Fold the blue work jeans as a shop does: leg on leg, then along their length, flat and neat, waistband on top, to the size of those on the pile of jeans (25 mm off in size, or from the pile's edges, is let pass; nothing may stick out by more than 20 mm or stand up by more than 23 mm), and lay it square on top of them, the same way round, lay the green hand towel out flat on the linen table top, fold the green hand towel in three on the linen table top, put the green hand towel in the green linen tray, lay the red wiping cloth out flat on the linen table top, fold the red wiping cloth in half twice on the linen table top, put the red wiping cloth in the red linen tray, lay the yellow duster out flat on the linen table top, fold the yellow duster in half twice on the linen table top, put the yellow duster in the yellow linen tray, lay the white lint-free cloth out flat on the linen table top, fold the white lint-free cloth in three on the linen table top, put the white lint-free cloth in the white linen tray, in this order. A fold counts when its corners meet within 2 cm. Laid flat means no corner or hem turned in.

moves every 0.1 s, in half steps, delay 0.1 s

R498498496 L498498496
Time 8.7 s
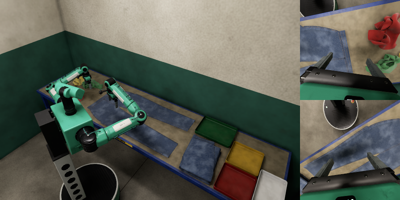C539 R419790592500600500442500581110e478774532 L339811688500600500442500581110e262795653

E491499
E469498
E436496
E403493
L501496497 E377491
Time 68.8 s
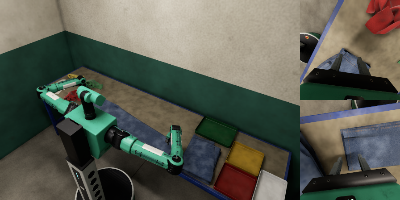C539 R543854528491599505417490555050e536781434 L328837678500600500514500599048e264774610

L499488503
L500494500500498500497
hold
hold
hold
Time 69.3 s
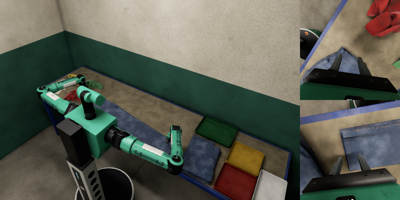C539 R543855528491599506418489556050e536782434 L328835679500600500508500600050e264774611

hold
R496512501
R493526505
R493532505
R495530503
R497530499
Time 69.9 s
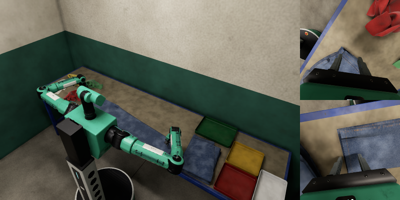C539 R542860529491599506418489556050e537783436 L328835679500600500508500600050e264774611

R499528498e505502511
R499518498
hold
hold
hold
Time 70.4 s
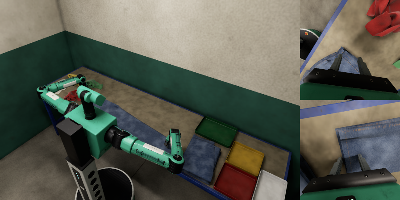C539 R542866529491599506418489556050e538784437 L328835679500600500508500600050e264774611

R500502500
R500504500
R499506498
R499504498500500500497
R501502497500500500496
R499500498500500500514
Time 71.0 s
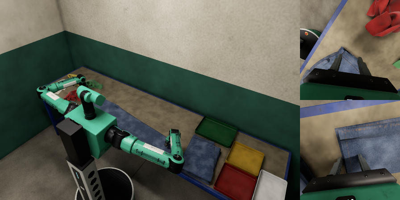C539 R542867529491599506418489556050e538784437 L328835679500600500508500600050e264774611

R501500497500500500503
hold
hold
hold
hold
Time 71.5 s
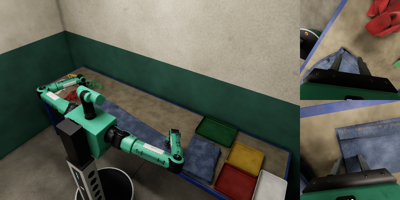C539 R542867529491599506418489556049e538784437 L328835679500600500508500600050e264774611

hold
R501502497
R501504497
hold
R499504498500500500495
R497504499501500502500
R496504501502500503490
R494504502503500505500
R494504502503500505493
R492504503503500505500
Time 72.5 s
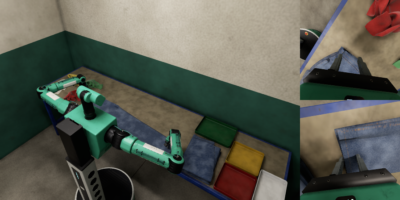C539 R542867529490599507418487556040e538784437 L328835679500600500508500600050e264774611

R493504505503500505493
R492504506505500507500
R492502506505500507494
hold
R491502504503498505493
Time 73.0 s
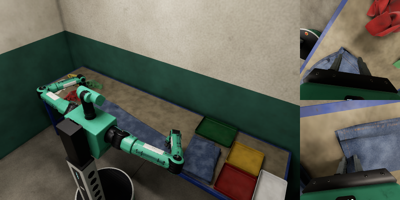C539 R541867530486599509419483556023e538784437 L328835679500600500508500600050e265774611

R491502504503498505500
R492502503503500505493
R492502503505500504500
R494502502505500504496
R494502502503500505500
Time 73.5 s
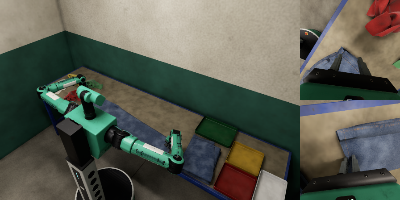C539 R539867531482598512420479555012e537784437 L328835679500600500508500600050e264774611

R494504502503500505495
R492504503503500505495
hold
R497506499
hold
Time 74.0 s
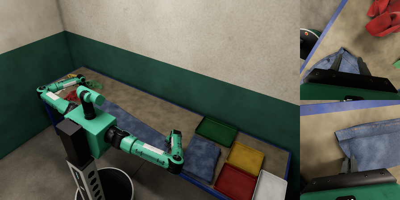C539 R538866532479597515421474555005e537784436 L328835679500600500508500600050e264774611

R499506498
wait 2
R496492498498500497500
R493478500497498495500
R492470503495498493500
R492468503495500493500
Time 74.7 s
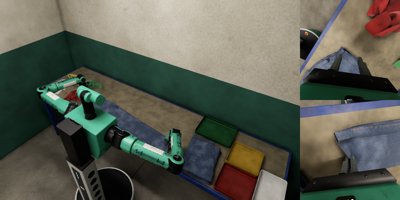C539 R537863532481597513420477555005e537783436 L328835679500600500508500600050e264774611

R491466501495500493500
R493470500495500496500
R494480499496500498500
hold
hold
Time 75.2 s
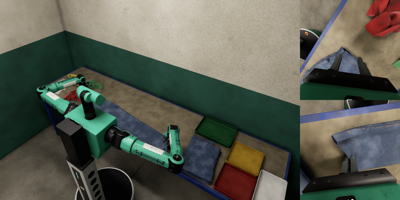C539 R536856533485598509419483556005e538783437 L328835679500600500508500600050e264774611

hold
R497498499
R492484503499500496500
R484468509496500491500
R477454513492500488500
R474446518491500487500
R469444522490500485500
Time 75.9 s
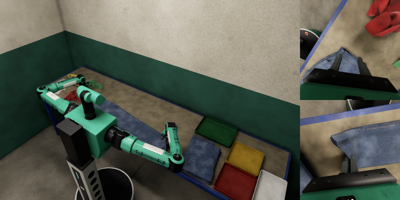C539 R533850535491599506418489556005e539783439 L328835679500600500508500600050e264774611

R463446523490500485500
R458454524489500488500
R453460527492500488500
R451464531492500488500
R450468533492500488500
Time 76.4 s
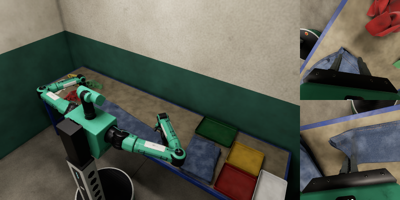C539 R524838541502600498418503557005e543786453 L328835679500600500508500600050e264774611

R450468533492500488500e517502588
R450470533492498488500
R448472534492498488500e508494599
R446476535492500491500e505476599
R445480536493500490500e501458599
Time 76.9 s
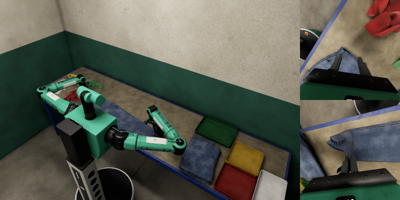C539 R509829551514598490418517555005e547786476 L328835679500600500508500600050e264775611

R446482535493500490500e494450599
R445486533493500490500e488442598 Le502502503
R445490533493500490500e479438600
R445490536493500490500e472434600
R445492536493500490500e464432598
